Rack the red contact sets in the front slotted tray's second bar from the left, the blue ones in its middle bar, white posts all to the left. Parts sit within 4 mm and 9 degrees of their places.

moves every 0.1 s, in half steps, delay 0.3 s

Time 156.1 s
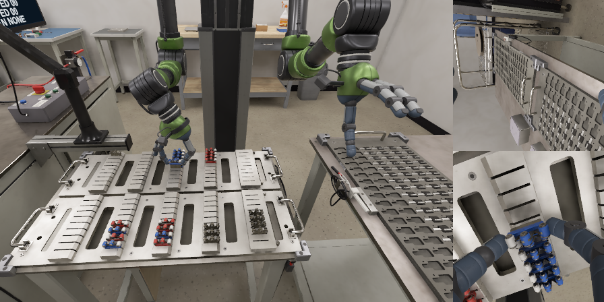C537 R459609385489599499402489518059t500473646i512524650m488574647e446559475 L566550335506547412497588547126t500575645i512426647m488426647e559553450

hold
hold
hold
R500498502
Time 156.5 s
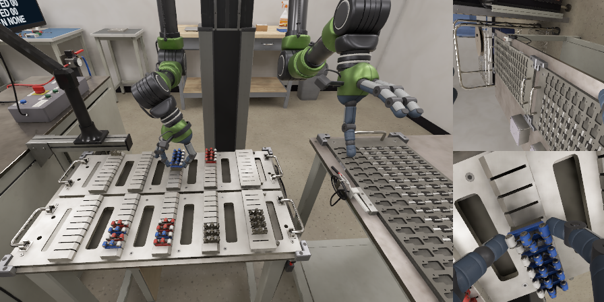C537 R460611385488599500403488519059t500473646i512524650m488574647e447559474 L566550335506547412497588547126t500575645i512426647m488426647e559553450

hold
hold
hold
R501498502498500501500
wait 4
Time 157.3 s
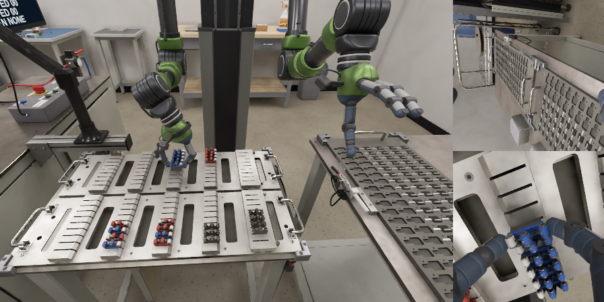C537 R460611385487599500403487519059t500473646i512524650m488574647e446559475 L566550335506547412497588547126t500575645i512426647m488426647e559553450

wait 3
R500502502
R500506502
R500506502
hold
hold
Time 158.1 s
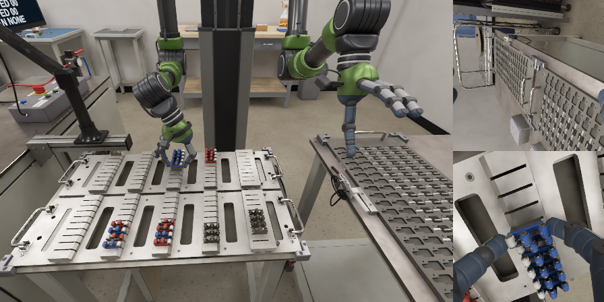C537 R460612385487599499403487519059t500473646i512524650m488574647e446559475 L566550335506547412497588547126t500575645i512426647m488426647e559553450

hold
R500502502
hold
R500502502
hold
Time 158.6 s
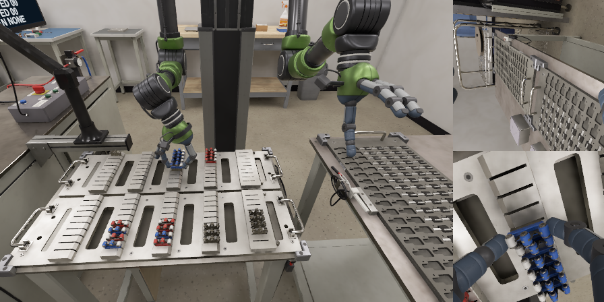C537 R460612385487599499403487519059t500473646i512524650m488574647e446559475 L566550335506547412497588547126t500575645i512426647m488426647e559553450

hold
R500504502500500498500
R498508501499500494500
R496510501500500490500
R496510501501500488500
